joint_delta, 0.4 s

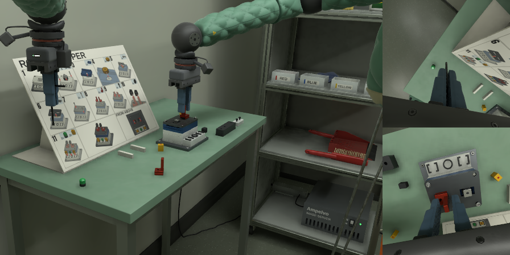R joints 82 7 -104 93 -99 76 -116, 672 212 904, 0 0 -100, -39 92 0, 20. L joints 68 86 -80 109 84 -79 70, 617 627 992, 0 0 -100, 73 -68 0, 3. Torso joints 777. Base. Camera -243 906 1224, 74 -59 -32, -61 -79 4

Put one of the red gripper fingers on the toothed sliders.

R502503504504503500500506 L500500500500500500500497 B500500500
